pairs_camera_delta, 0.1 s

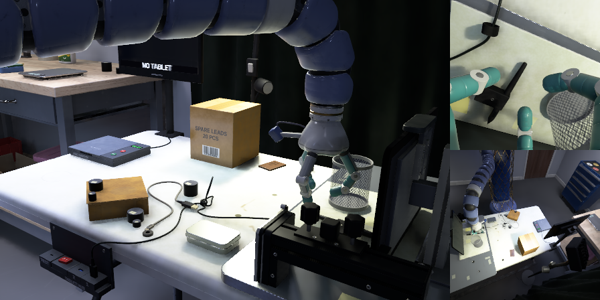R 183 86 819, -2 95 30, 67 -21 71, 48, tips 0 -39 142, 26 15 134, -24 14 133. Camera 392, 2 -95 -31

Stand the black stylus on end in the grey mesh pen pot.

position x=-1 y=+5 z=+2 rotation rx=+0.1 ry=+0.0 rz=+0.0 grip=-15 thumb thumb_x=+0 thumb_y=+11 thumb_z=-9 index index_x=-6 index_y=-4 index_z=-1 middle middle_x=+4 middle_y=-2 middle_z=+0
